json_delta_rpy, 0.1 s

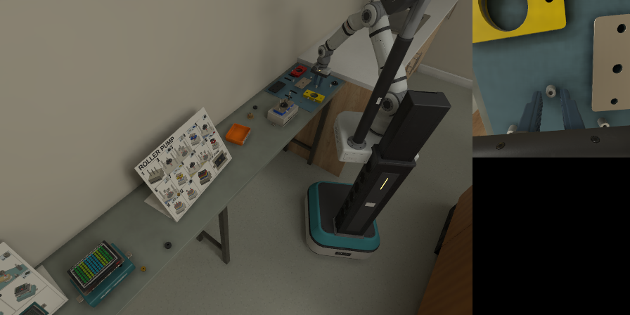R 490 289 905, 0 0 -100, 53 85 0, 23. Base. Camera -1085 603 1947, 65 8 -75, 13 -99 0

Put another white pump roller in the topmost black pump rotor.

{"arm": {"position": {"x": -0.5, "y": -0.5, "z": -2.3}}}
